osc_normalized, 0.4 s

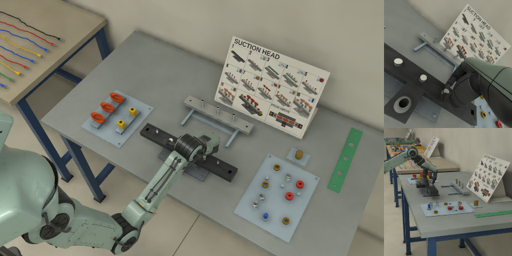R 614 166 89, 0 0 -100, 91 41 0, 4, tips 19 38 148, 22 69 150, 8 54 76, -13 52 67. Base. Camera 187 -472 1326, 30 50 -81, 83 -55 -4

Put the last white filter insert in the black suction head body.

[0.000, 0.000, 0.004, 0.000, 0.000, 0.000, 0.95, -0.007, -0.086, 0.025, -0.013, 0.074, 0.025, 0.000, 0.000, 0.000, 0.000, 0.000, 0.000, 0.000, 0.000, 0.000]
